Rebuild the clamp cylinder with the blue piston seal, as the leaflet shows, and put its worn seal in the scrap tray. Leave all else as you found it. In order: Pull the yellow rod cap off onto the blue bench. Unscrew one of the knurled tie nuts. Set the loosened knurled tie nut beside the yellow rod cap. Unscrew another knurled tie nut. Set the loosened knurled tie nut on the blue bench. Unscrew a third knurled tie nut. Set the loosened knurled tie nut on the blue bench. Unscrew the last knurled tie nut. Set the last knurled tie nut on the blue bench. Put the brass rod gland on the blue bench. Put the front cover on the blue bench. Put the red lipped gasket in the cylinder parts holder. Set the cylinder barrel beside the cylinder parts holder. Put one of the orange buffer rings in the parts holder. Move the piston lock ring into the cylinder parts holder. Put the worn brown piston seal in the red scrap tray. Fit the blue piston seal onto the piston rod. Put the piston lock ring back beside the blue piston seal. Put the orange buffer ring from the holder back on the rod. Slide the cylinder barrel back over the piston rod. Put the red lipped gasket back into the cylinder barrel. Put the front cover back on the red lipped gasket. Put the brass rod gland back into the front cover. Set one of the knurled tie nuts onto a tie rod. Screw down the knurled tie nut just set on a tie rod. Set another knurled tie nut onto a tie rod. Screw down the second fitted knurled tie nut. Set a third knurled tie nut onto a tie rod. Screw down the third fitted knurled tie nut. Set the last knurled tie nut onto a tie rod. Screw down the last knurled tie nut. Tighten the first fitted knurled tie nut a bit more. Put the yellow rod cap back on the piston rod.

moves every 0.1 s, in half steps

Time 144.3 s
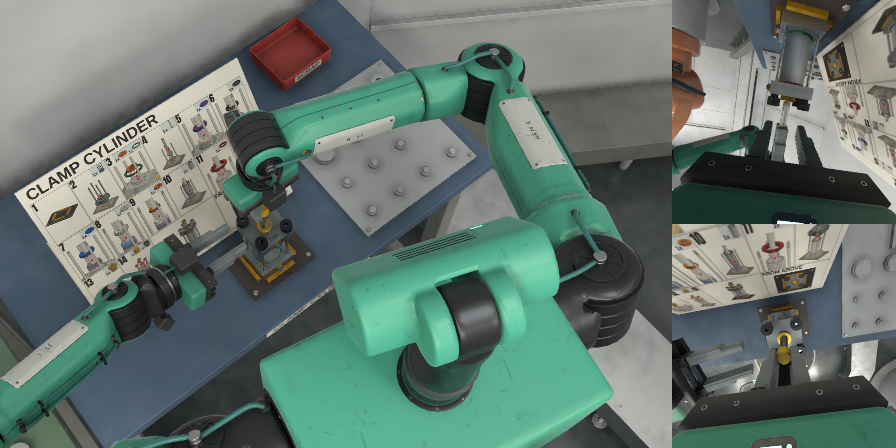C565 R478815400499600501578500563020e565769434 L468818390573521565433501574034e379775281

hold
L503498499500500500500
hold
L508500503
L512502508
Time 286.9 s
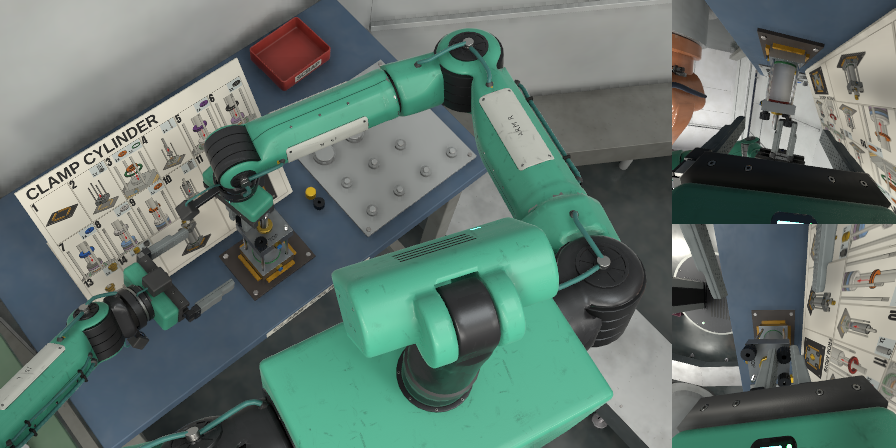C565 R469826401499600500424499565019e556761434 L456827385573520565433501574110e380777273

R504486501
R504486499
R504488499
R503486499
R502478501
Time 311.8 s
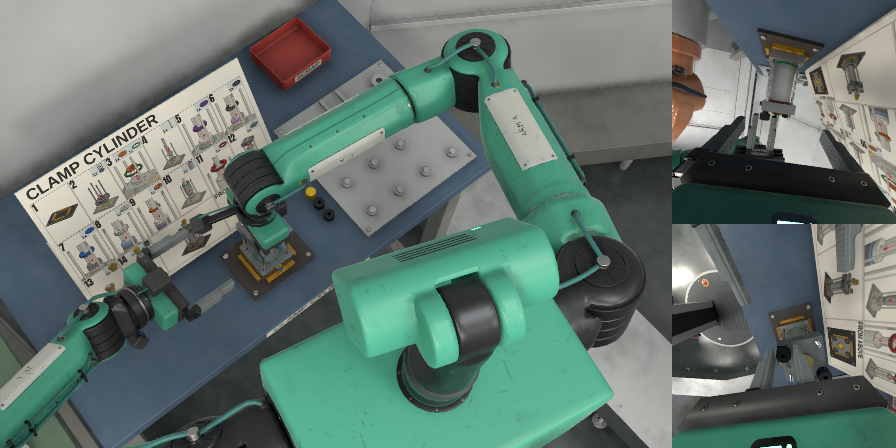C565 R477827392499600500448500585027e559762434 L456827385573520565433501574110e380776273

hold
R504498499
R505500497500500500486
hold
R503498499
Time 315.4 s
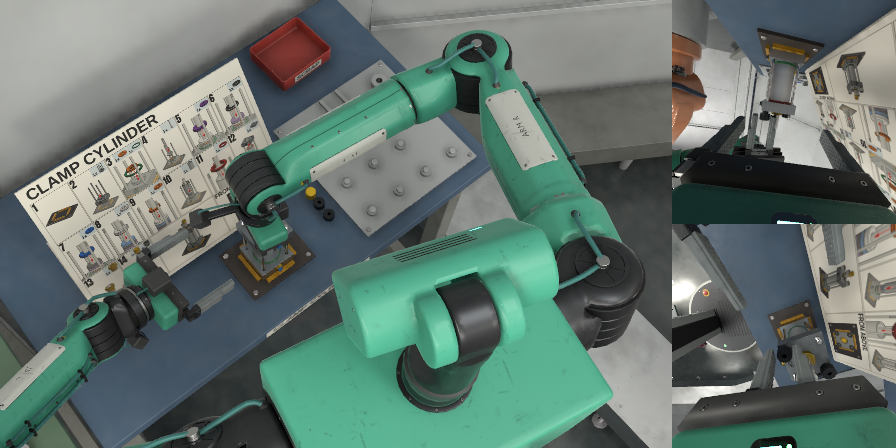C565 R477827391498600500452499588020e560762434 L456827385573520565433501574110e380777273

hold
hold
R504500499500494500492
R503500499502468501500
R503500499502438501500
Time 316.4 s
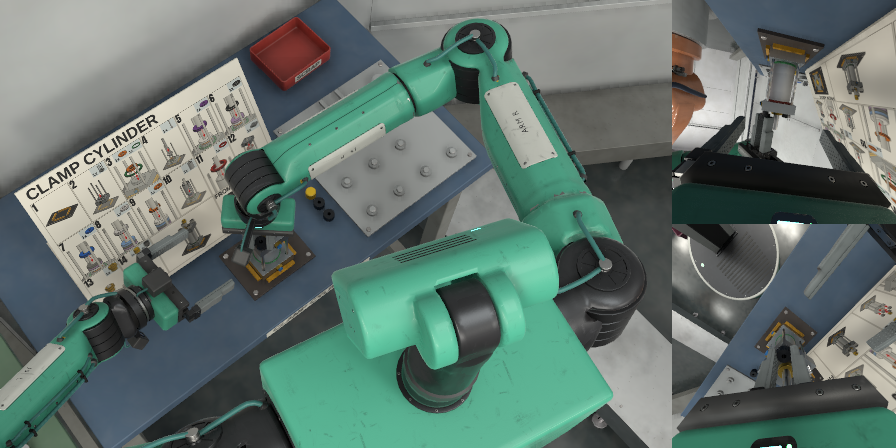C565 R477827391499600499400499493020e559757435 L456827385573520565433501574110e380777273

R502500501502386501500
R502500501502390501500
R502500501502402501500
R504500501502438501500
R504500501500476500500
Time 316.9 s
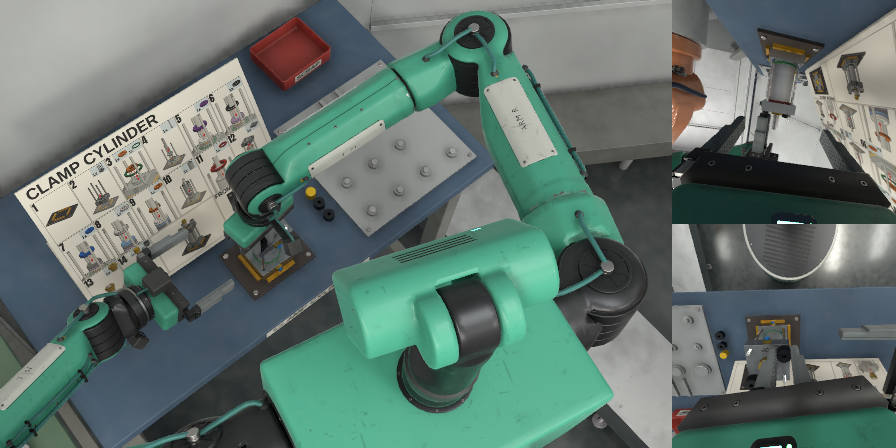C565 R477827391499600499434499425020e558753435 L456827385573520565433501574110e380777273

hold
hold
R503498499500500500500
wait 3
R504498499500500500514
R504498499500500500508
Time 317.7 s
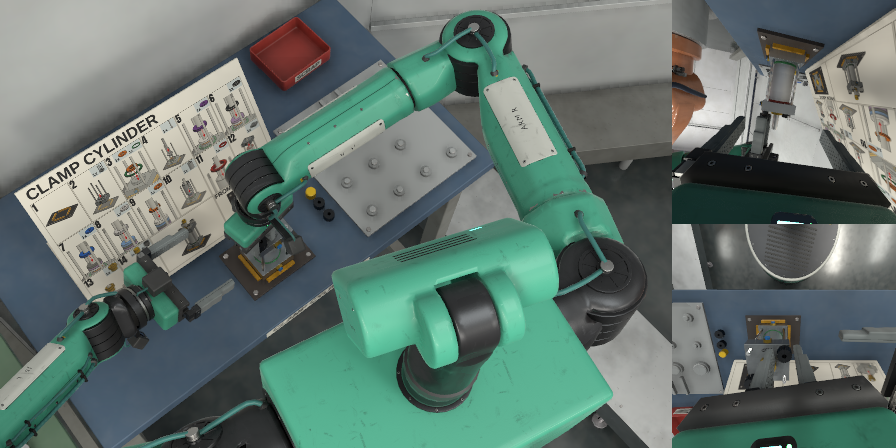C565 R477827391500600499435499424033e558753435 L456827385573520565433501574110e380777273

R503498499500502500500
R503498499502526501500
R503500499500558500500
R502500501500586500500
R502500501500604500500
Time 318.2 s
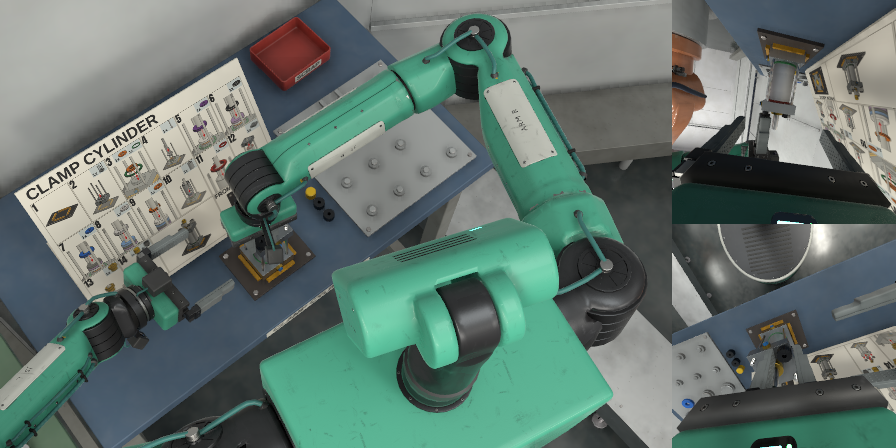C565 R477827391499600499408499461028e558755435 L456827385573520565433501574110e380777273

R502500501499612502500
R503500499499614502500
R503498499500614500500
R503498499498614499500
R503498499498610499500
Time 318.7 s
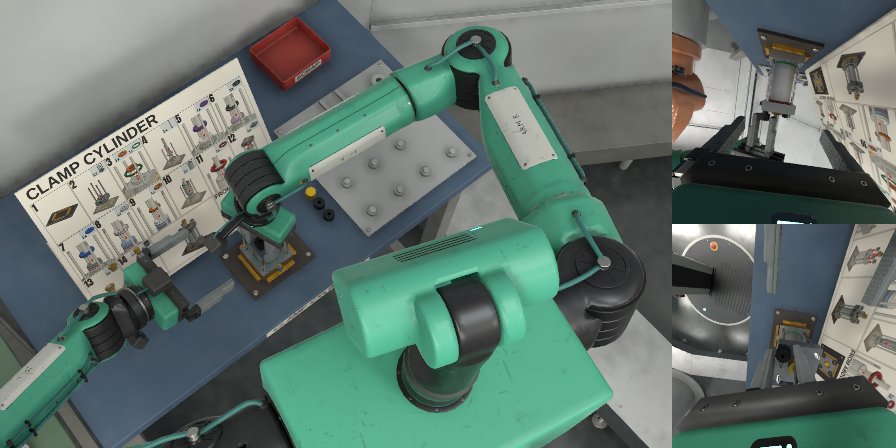C565 R477827392499600499420500560028e559760434 L456827385573520565433501574110e380777273

R503500499500606500500
R503498499500572500500
R503498499499530502500
hold
R503498499502500501486
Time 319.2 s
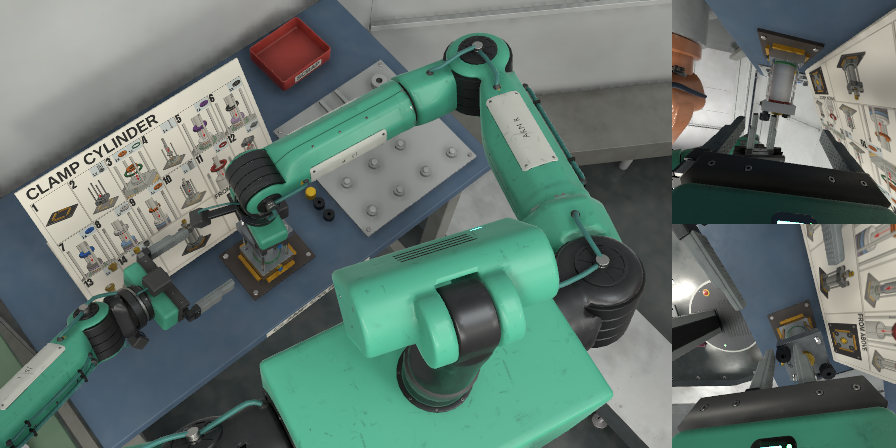C565 R477827392498600499451500587028e560764434 L456827385573520565433501574110e380777273

R503498499
hold
hold
R502500501500498500500
R503498499500474500492
R503498499500444500500
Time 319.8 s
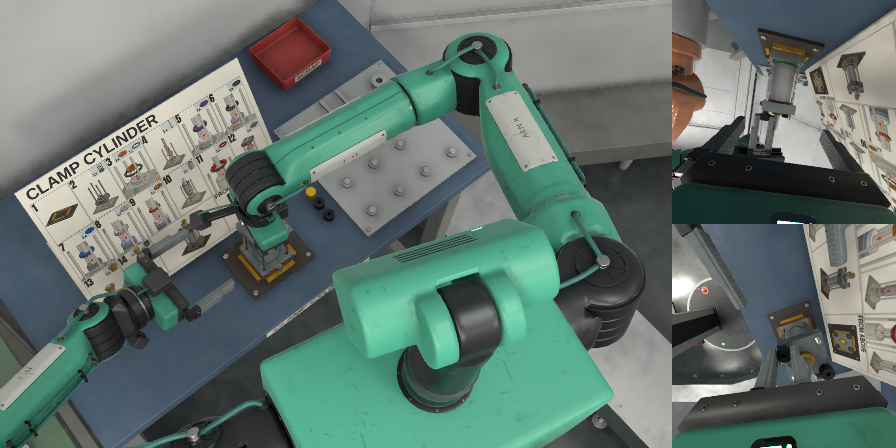C565 R477827391498600500445499584019e560763434 L456827385573520565433501574110e380777273

R503498499500416500500
R503498499500396500500
R504498501502388501500
R504498501502386501500
R504498501502386501500
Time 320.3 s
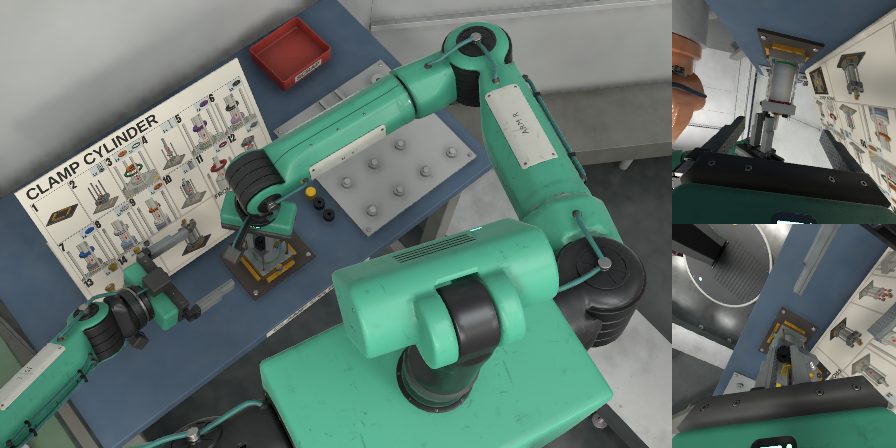C565 R477827391499600499400499508019e559758435 L456827385573520565433501574110e380777273

R504498499502386501500
R504498499502390501500
R504498499502394501514
R503498499502428501508
R503498499502470501500
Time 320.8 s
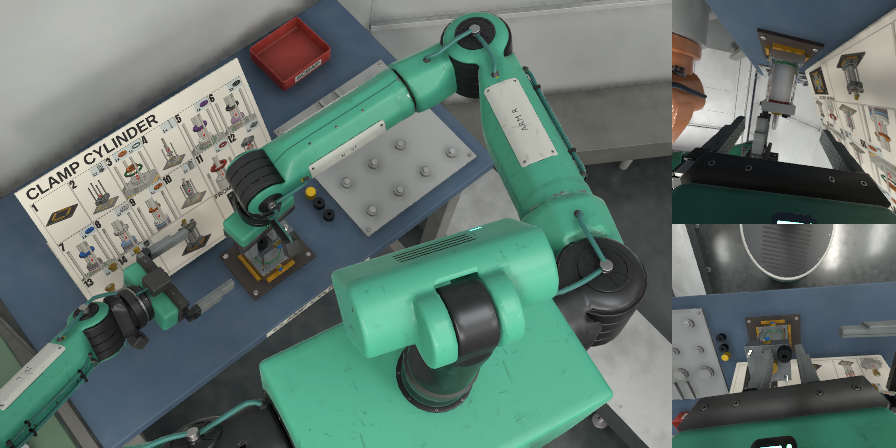C565 R477827391499600499433499426027e558754435 L456827385573520565433501574110e380777273

hold
R503498499500502500500e496496499
R503498499500526500500e498498499
R503498499500556500500e500506500
R503500499498584499500e503516499
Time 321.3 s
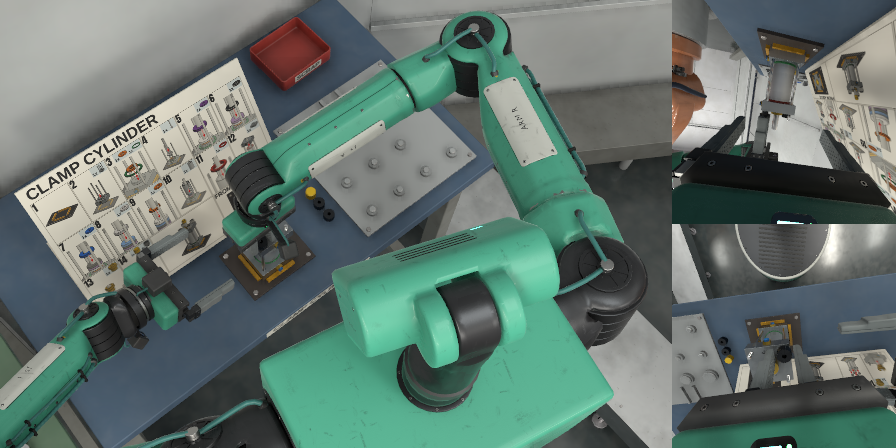C565 R477827391499600499421499438027e558753435 L456827385573520565433501574110e380777273

R503498499498604499500
R502498501500612500500
R504500499500614500500
R502498501499616502500
R503500499499614502500
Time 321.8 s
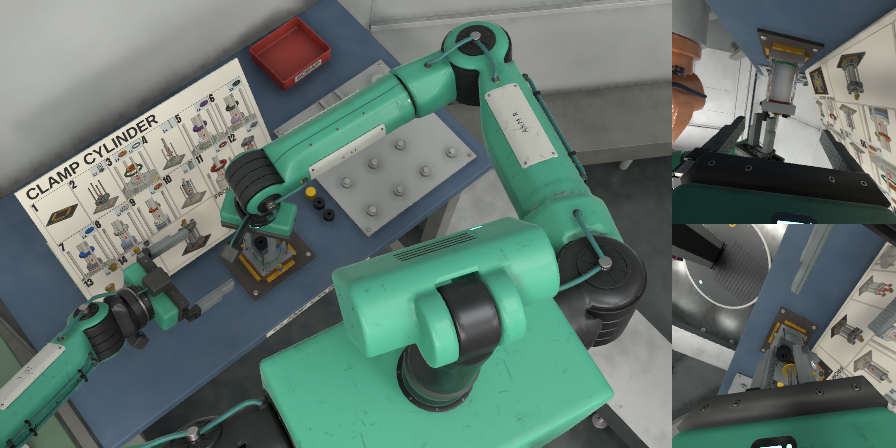C565 R477827391499600499405499532027e559759435 L456827385573520565433501574110e380776273

R503500499500612500500
R503498499500606500500
R503498499500570500500
R503498499500530500500
hold
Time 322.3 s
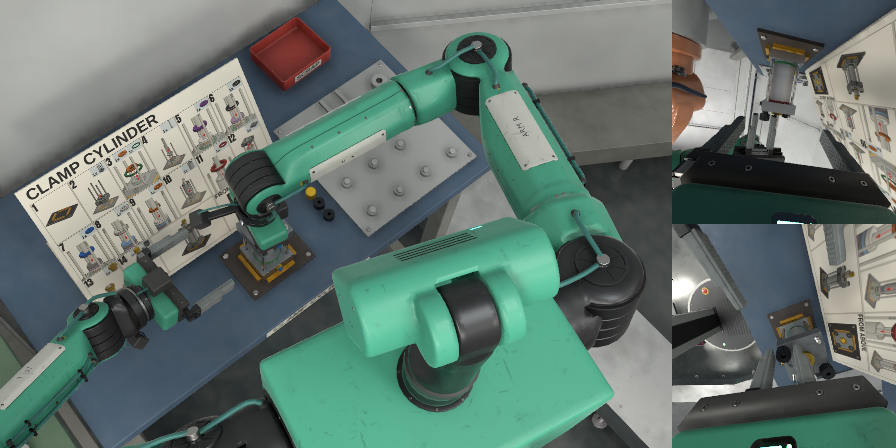C565 R477827392499600500451499587027e560763434 L456827385573520565433501574110e380776273

R503498499499500502486
hold
hold
hold
R504498499500498500492
R504498499500474500500
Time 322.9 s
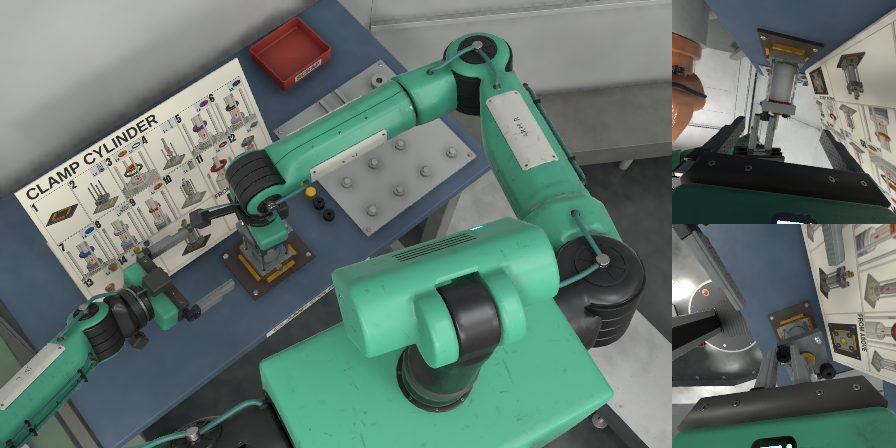C565 R477827391498600500449499586020e560764434 L456827385573520565433501574110e380776273

R504498499500444500500
R504498499502416501500
R504500499503398499500
R504500499503388499500
R504500501502386501500
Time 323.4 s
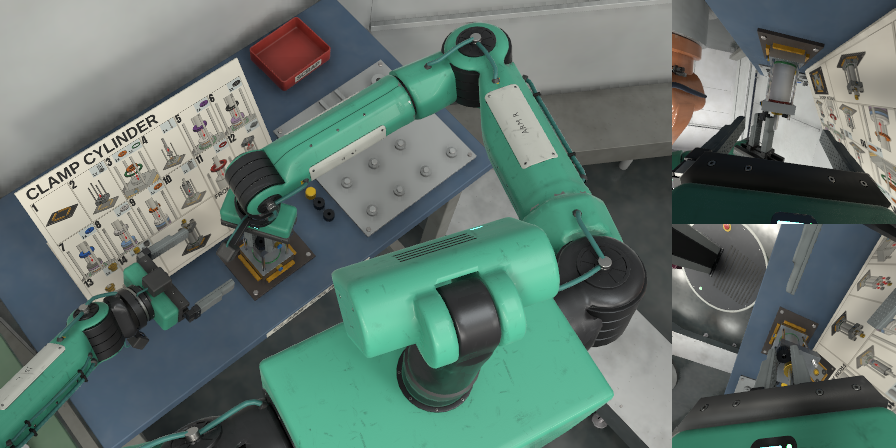C565 R477827391499600499402499519020e559759435 L456827385573520565433501574110e380776273

R504500501500386500500
R504500501502386501500
R502500501502388501500
R502500501502394501500
R502500501502428501500
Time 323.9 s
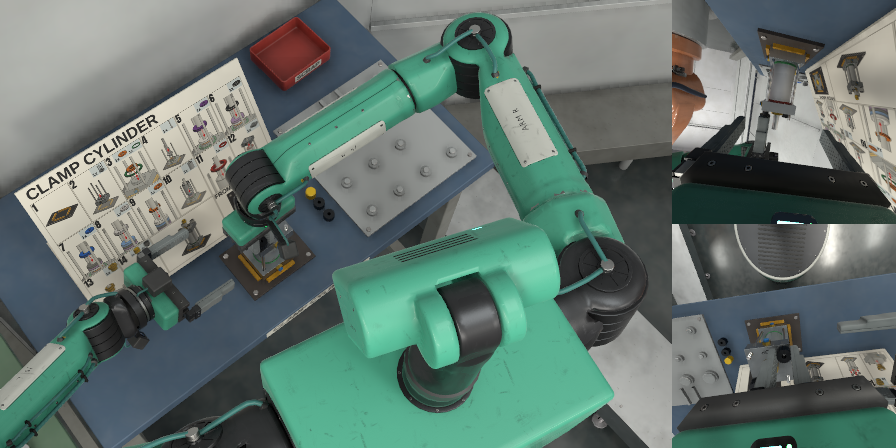C565 R477827391499600499430499428020e558754435 L456827385573520565433501574110e380776273

hold
R502500501500494500500
hold
hold
R502500501500502500514
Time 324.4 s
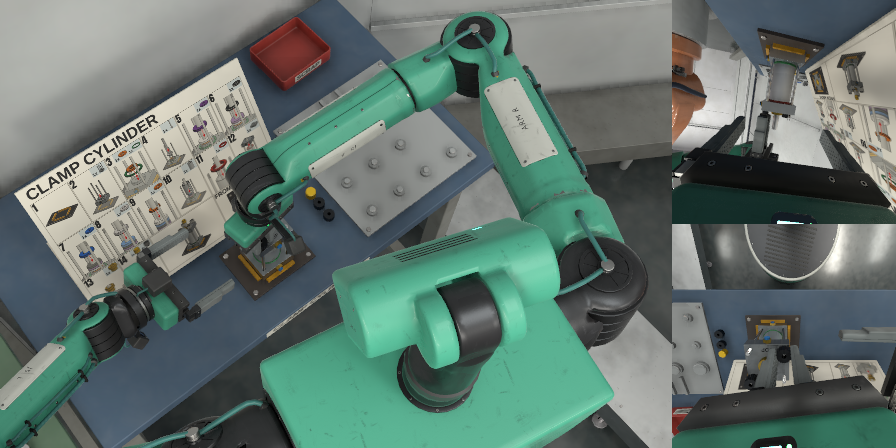C565 R477827391499600499435499424020e558753435 L456827385573520565433501574110e380776273

R502500501500502500507
hold
R503498499502526501500
R501498498500556500500
R503498499500584500500
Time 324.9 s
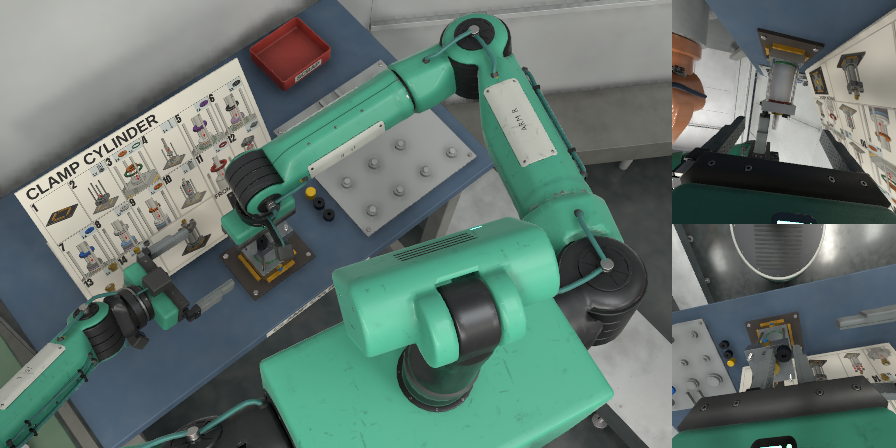C565 R477827391499600499417499444027e558754435 L456827385573520565433501574110e380776273

R503498499500604500500e503514499
R503498499500612500500e503514499
R503498499497614501500e503518499
R503500497499614502500
R503500497500614500500
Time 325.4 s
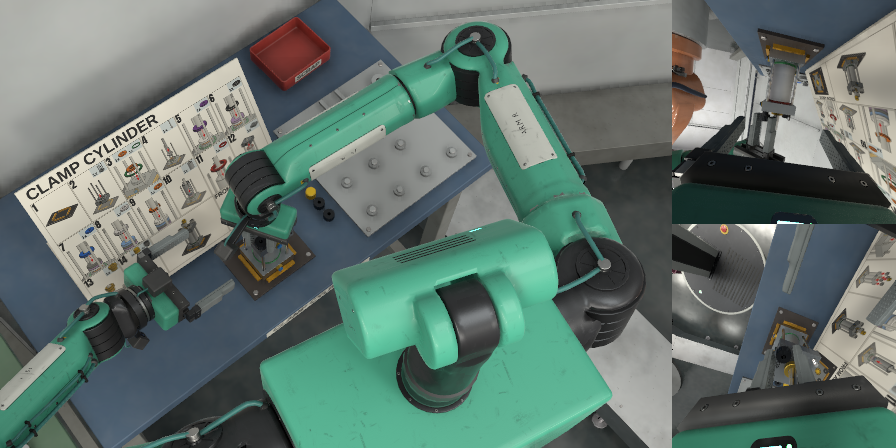C565 R477827391498600500409499542027e559759435 L456827385573520565433501574110e380777273

R503498499500612500500
R503498499498606499500
R503498499499572502500
hold
R504500501500506500500
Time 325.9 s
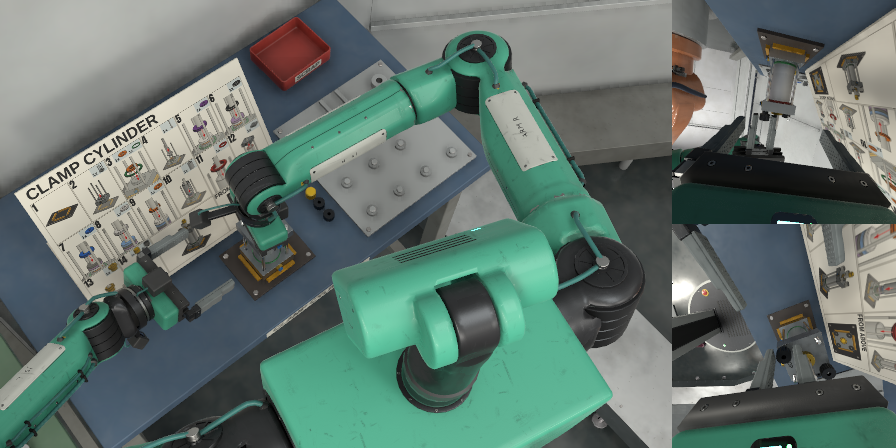C565 R477827391498600500451499587027e560763434 L456827385573520565433501574110e380777273

R503500499500500500487
R503498499
hold
hold
R502498501500498500500
R504498499500474500492
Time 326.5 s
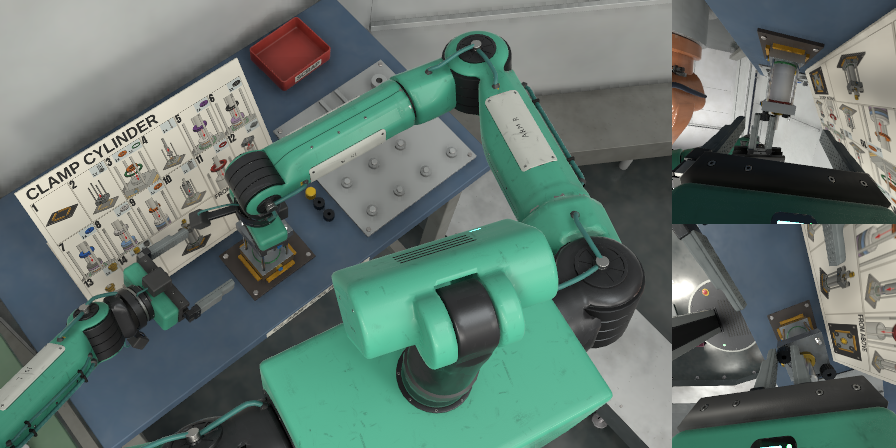C565 R477827391498600500449499586020e560763434 L456827385573520565433501574110e380777273

R504498499500444500500
R503498499502416501500
R503498499502398501500
R502498501502388501500
R502498501502386501500
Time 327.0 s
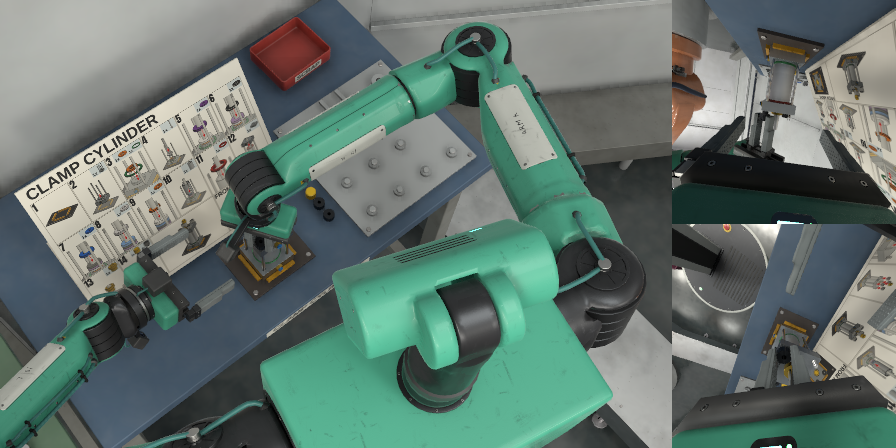C565 R477827391499600499402499519020e559759435 L456827385573520565433501574110e380777273

R502498501502384501500
R502498501502386501500
R502498501502388501500
R502498501502396501515
R502498501502428501508
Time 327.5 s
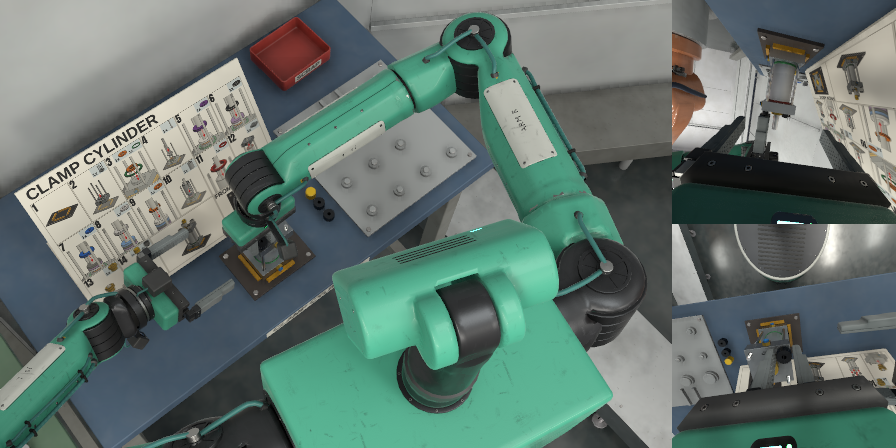C565 R477827391499600499430499429034e558754435 L456827385573520565433501574110e380777273

hold
R503498499500494500500
R503498499500502500500
R503498499500526500500
R503498499500556500500
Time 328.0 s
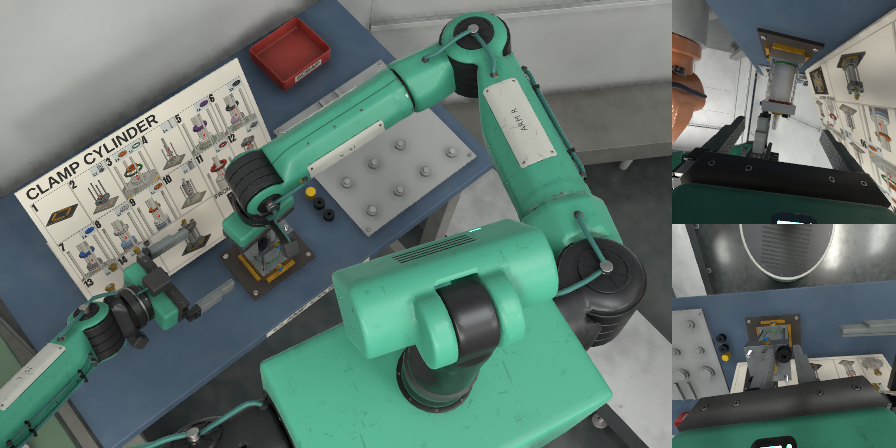C565 R477827391500600499426499433028e558753435 L456827385573520565433501574110e380777273

R503498499500584500500
R504498499500604500500e504512499
R504498499499612502500e504512499
R503498499499614502500
R503498499498614499500
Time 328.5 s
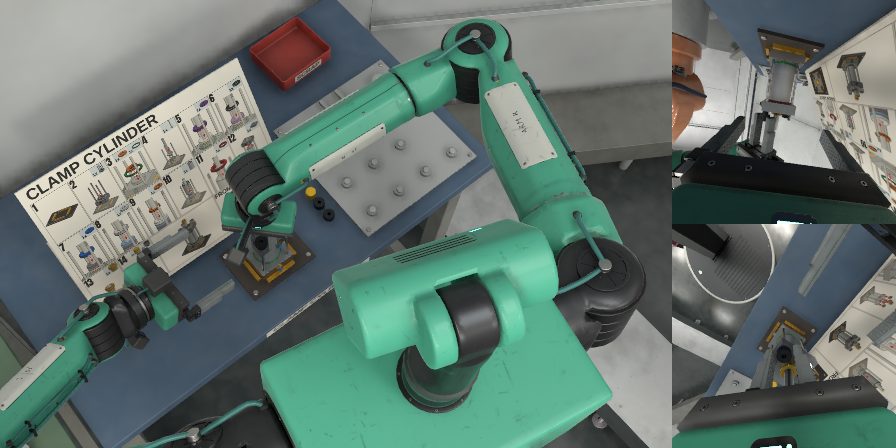C565 R477827391499600499402499522028e559757435 L456827385573520565433501574110e380777273

R502498501498614499500
R503500499500612500500
R504500499500606500500
R503498499499572502500
hold
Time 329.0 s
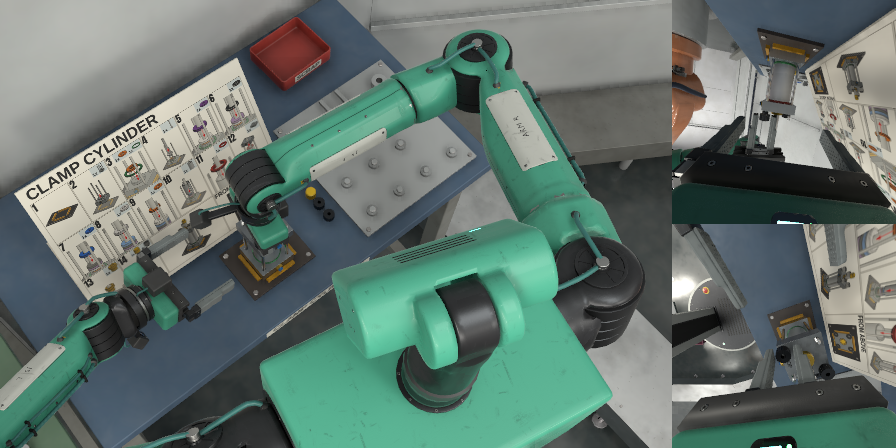C565 R477827392498600499451500587028e560762434 L456827385573520565433501574110e380777273

hold
R503498499500500500486
hold
hold
hold
R502498501500498500492
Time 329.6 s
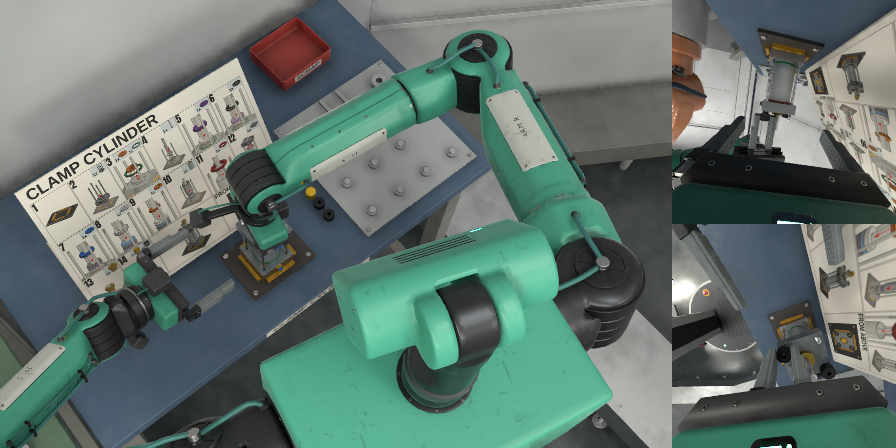C565 R477827391498600499451500587020e560763434 L456827385573520565433501574110e380777273

R503498499502474501500
R504498499502444501500
R504498499502416501500
R504498499502398501500
R504498499502388501500
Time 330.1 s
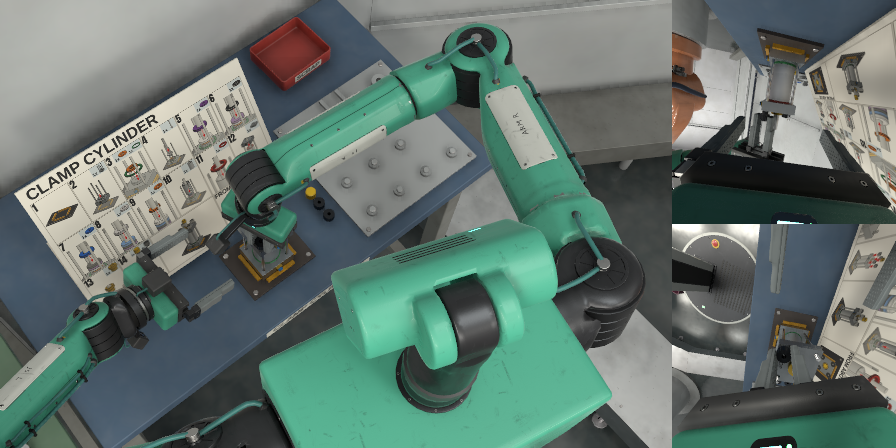C565 R477827391498600499408499539020e559759435 L456827385573520565433501574110e380777273

R504498499502386501500
R503498499502386501500
R503498499502386501500
R504498499502388501500
R504498499502394501500
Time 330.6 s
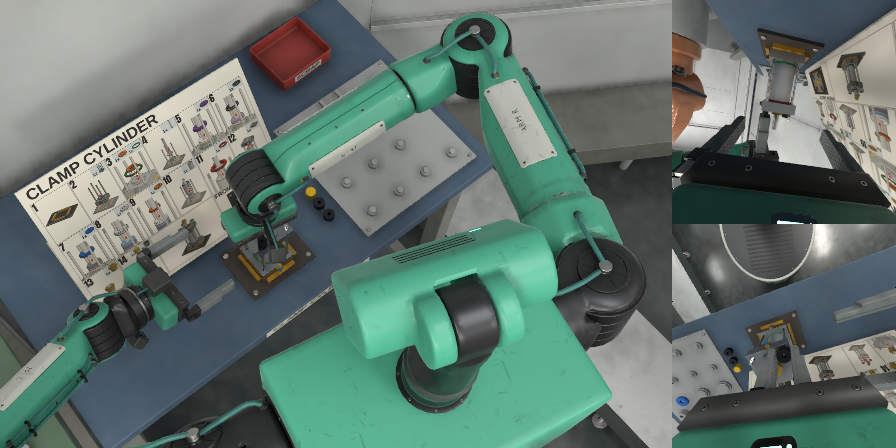C565 R477827391499600499419499441020e558754435 L456827385573520565433501574110e380777273

R504498499502428501500
R504498501500470500500
hold
hold
R502498501502500501515
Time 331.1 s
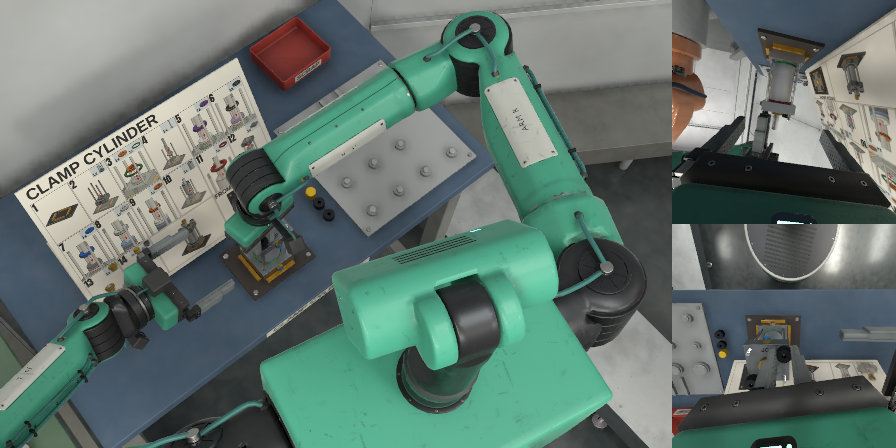C565 R477827391499600499435499424020e558753435 L456827385573520565433501574110e380777273

R502498501502500501507
R503498499500504500500
R503498497500526500500
R503498497500556500500
R503498497500584500500
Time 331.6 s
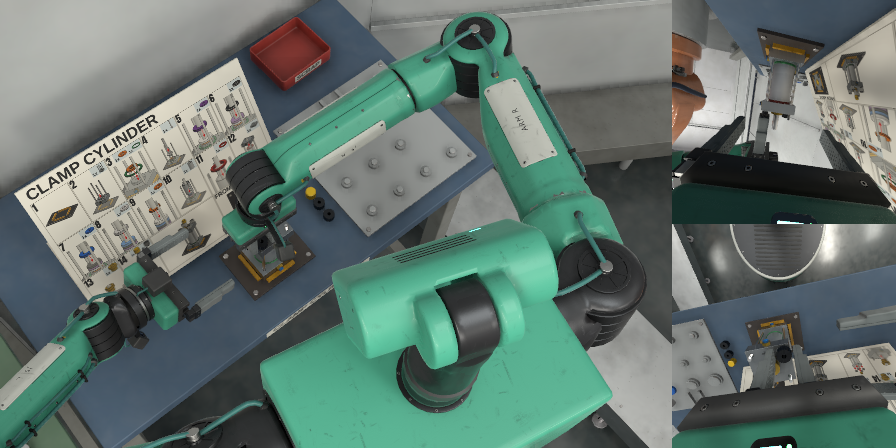C565 R477827391499600499417499444027e558754435 L456827385573520565433501574110e380777273

R503500499498604499500
R503500499498612499500e503514499
R502498501500614500500
R502498501500614500500
R503500499499614502500
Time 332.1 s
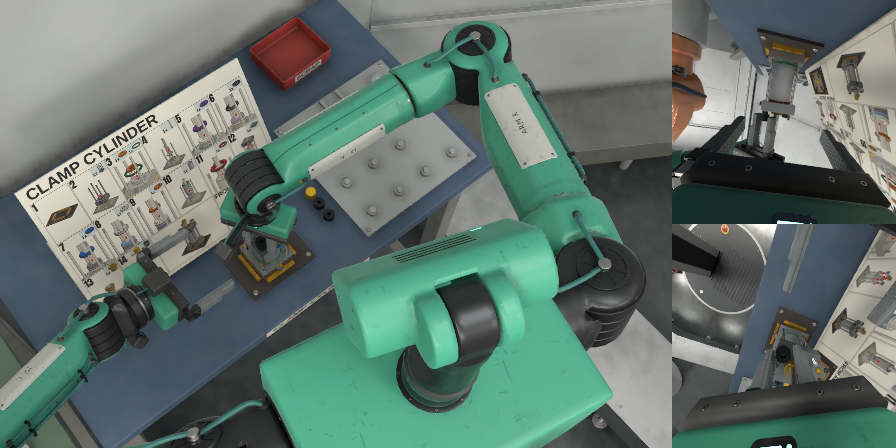C565 R477827391499600499409499542027e559758435 L456827385573520565433501574110e380777273

R503500499499612502500
R503498499500606500500
R503498499500572500500
R503498499500530500500
hold
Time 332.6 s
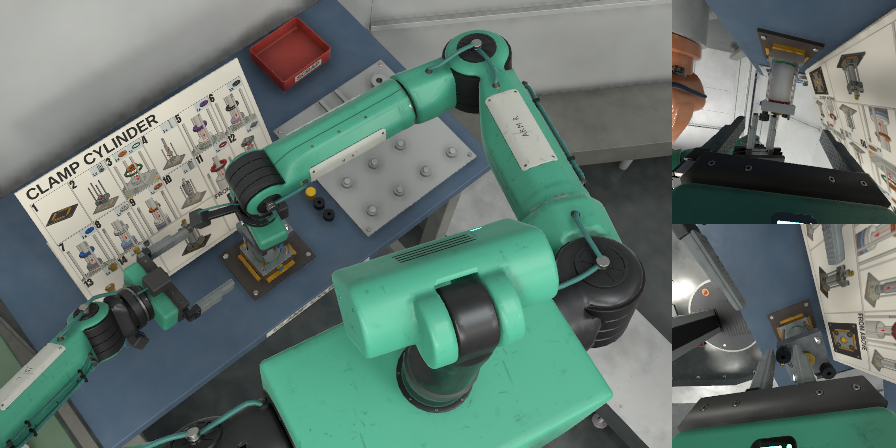C565 R477827392499600500452499588027e560763434 L456827385573520565433501574110e380777273

R503498499500500500487
hold
hold
hold
R504498501500496500500
R504498501500474500492
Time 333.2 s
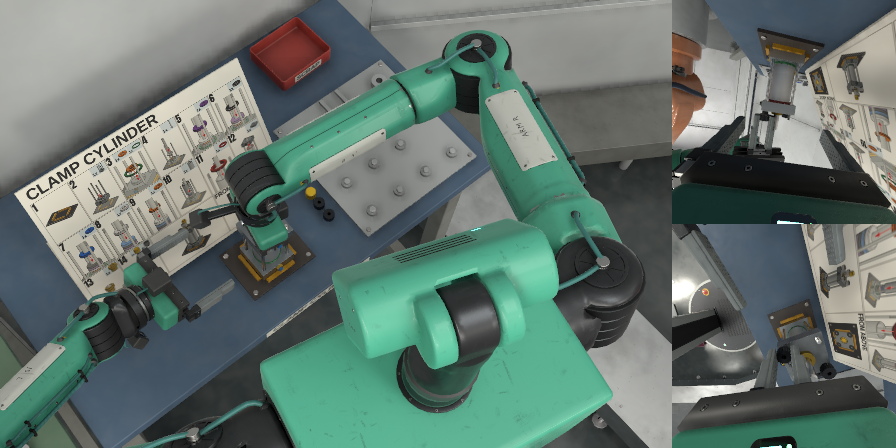C565 R477827391499600500451500587020e560762434 L456827385573520565433501574110e380777273

R502498501500444500500
R503498499502416501500
R504498499502396501500
R504498501502386501500
R504498501500386500500
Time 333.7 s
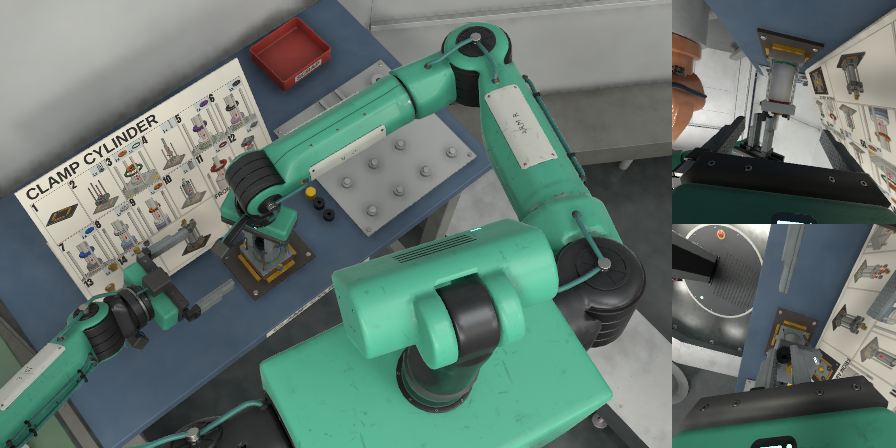C565 R477827391499600499404499528020e559758435 L456827385573520565433501574110e380777273

R502500501502386501500
R503500499502384501500
R502500501502388501500
R503500499500396500515
R503500499502428501507
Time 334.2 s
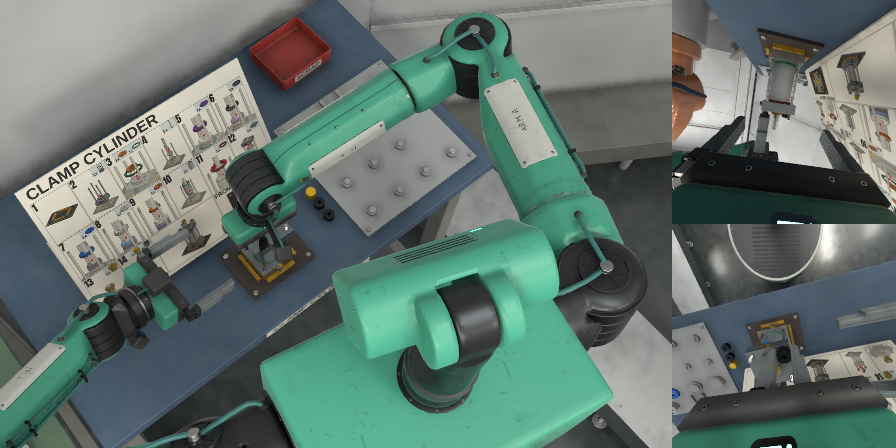C565 R477827391500600499425499434020e558754435 L456827385573520565433501574110e380777273

R503500499502470501500
R503498499500494500500
R503498499500502500500
R503498499500526500500
R502498501500556500500
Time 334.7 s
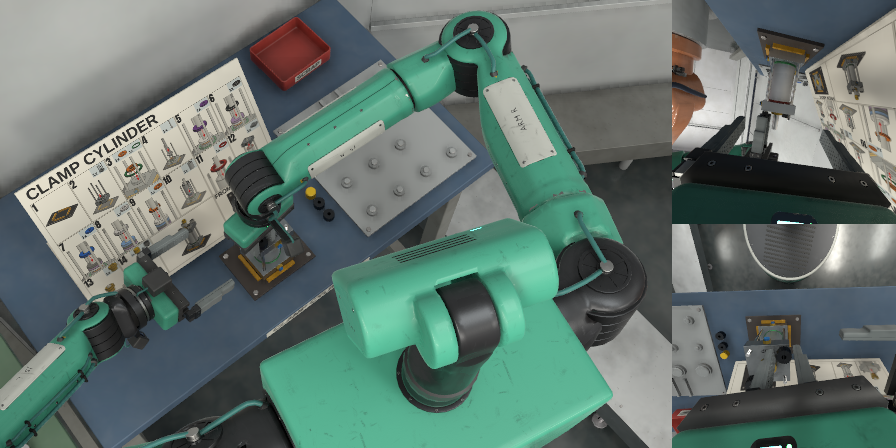C565 R477827391500600499430499429027e558753435 L456827385573520565433501574110e380777273

R502498501499584502500e504508499
R504498499499604502500
R504498499500612500500
R504500499498614499500
R503498499500614500500
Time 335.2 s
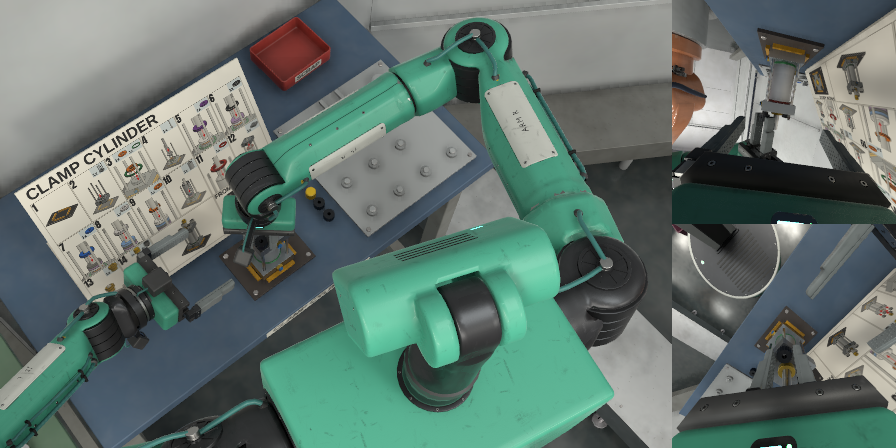C565 R477827391499600499401499512027e559757435 L456827385573520565433501574110e380776273

R504498499500614500500
R503498499499612502500
R503498499499606502500
R503498499500570500500
R503498499500530500500
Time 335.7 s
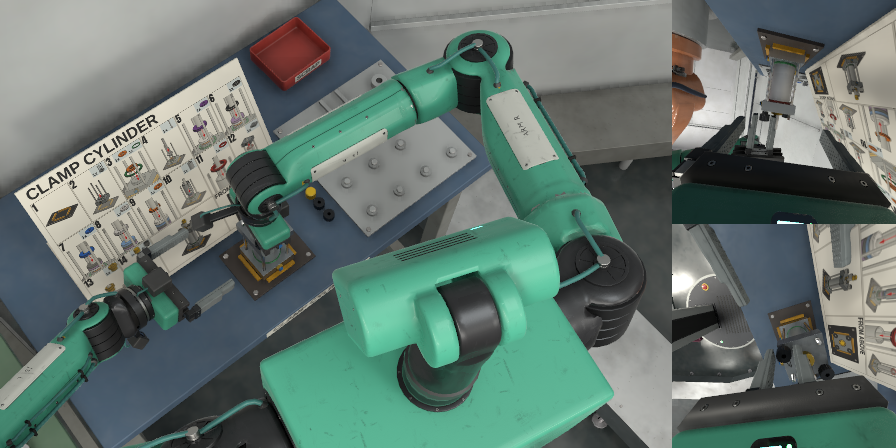C565 R477827392499600500449499586027e560763434 L456827385573520565433501574110e380776273

hold
R503498499500500500487
hold
hold
hold
R502498501500498500500
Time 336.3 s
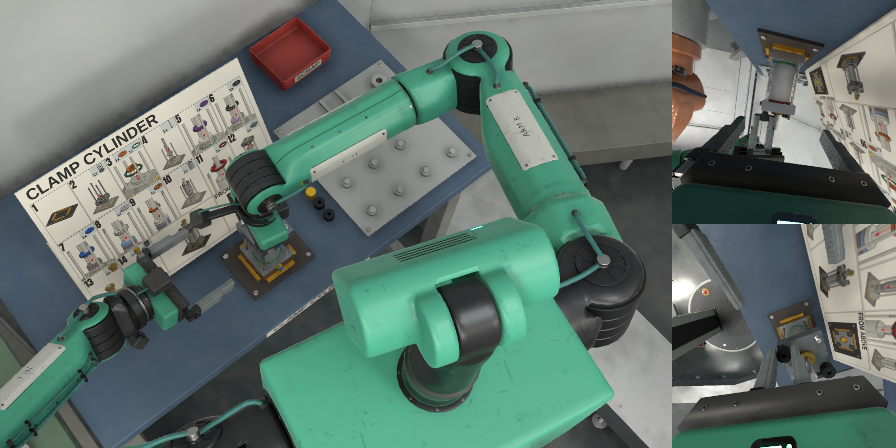C565 R477827391499600500451499587020e560763434 L456827385573520565433501574110e380776273

R503500499500474500492
R503500499500444500500
R503500499500416500500
R503500499500396500500
R503500499502388501500
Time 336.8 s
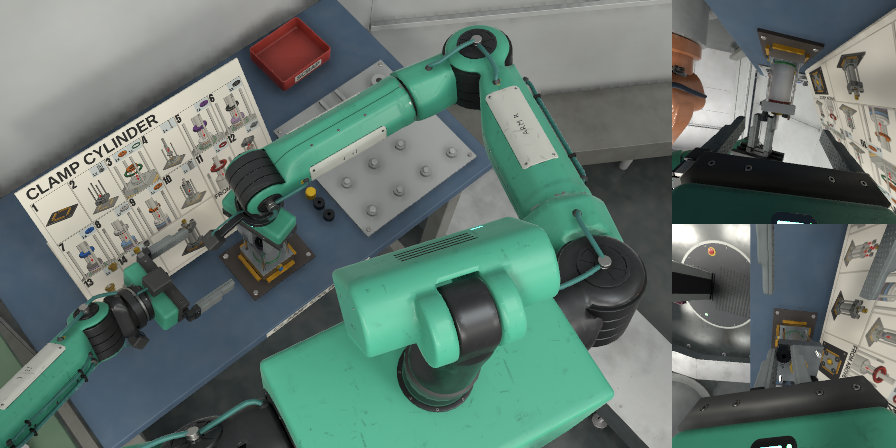C565 R477827391499600499412499548020e559760435 L456827385573520565433501574110e380776273

R503500499502386501500
R503500499500386500500
R503500497500386500500
R503502499502388501500
R503502499502394501500
